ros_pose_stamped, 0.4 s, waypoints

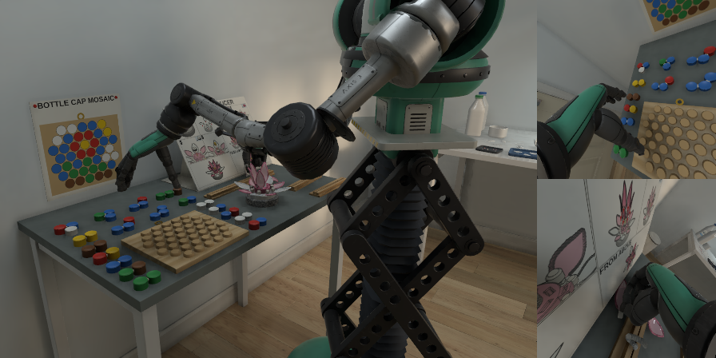R 341 -560 6, 0 -1 -100, -44 -90 1, 0, tips 17 41 106, 19 51 108, 6 43 69, -9 40 61, -21 40 55. L 549 14 166, 0 0 -100, -100 0 0, 96, tips 15 12 123, 21 -106 124, 4 -106 125, -13 -107 122, -28 -104 102. Base. Camera 279 882 476, 0 -95 -32, -100 0 1
right_pose: {position: {x: 0.3411, y: -0.5597, z: 0.0059}, orientation: {x: 0.975, y: -0.223, z: 0.003, w: 0.005}}
right_gripper: {position: 0.0000}
right_thumb: {thumb_x: 0.0175, thumb_y: 0.0406, thumb_z: 0.1063}
right_index: {index_x: 0.0192, index_y: 0.0509, index_z: 0.1075}
right_middle: {middle_x: 0.0064, middle_y: 0.0434, middle_z: 0.0692}
right_ring: {ring_x: -0.0094, ring_y: 0.0402, ring_z: 0.0614}
right_little: {little_x: -0.0211, little_y: 0.0396, little_z: 0.0554}
left_pose: {position: {x: 0.5494, y: 0.0143, z: 0.1658}, orientation: {x: 0.707, y: -0.707, z: -0.001, w: 0.001}}
left_gripper: {position: 0.0960}
left_thumb: {thumb_x: 0.0151, thumb_y: 0.0120, thumb_z: 0.1231}
left_index: {index_x: 0.0211, index_y: -0.1057, index_z: 0.1242}
left_middle: {middle_x: 0.0040, middle_y: -0.1062, middle_z: 0.1253}
left_ring: {ring_x: -0.0125, ring_y: -0.1069, ring_z: 0.1216}
left_little: {little_x: -0.0281, little_y: -0.1044, little_z: 0.1022}
base: {forward: 0.0000, left: 0.0000, turn_left: 0.000}

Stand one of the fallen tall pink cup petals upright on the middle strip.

right_pose: {position: {x: 0.3411, y: -0.5599, z: -0.0006}, orientation: {x: 0.975, y: -0.223, z: 0.003, w: 0.005}}
right_gripper: {position: 0.0002}
right_thumb: {thumb_x: 0.0185, thumb_y: 0.0472, thumb_z: 0.1025}
right_index: {index_x: 0.0204, index_y: 0.0464, index_z: 0.1044}
right_middle: {middle_x: 0.0065, middle_y: 0.0434, middle_z: 0.0645}
right_ring: {ring_x: -0.0104, ring_y: 0.0411, ring_z: 0.0568}
right_little: {little_x: -0.0212, little_y: 0.0408, little_z: 0.0522}
left_pose: {position: {x: 0.5493, y: 0.0143, z: 0.1659}, orientation: {x: 0.708, y: -0.707, z: -0.001, w: 0.000}}
base: {forward: 0.0001, left: 0.0000, turn_left: 0.000}
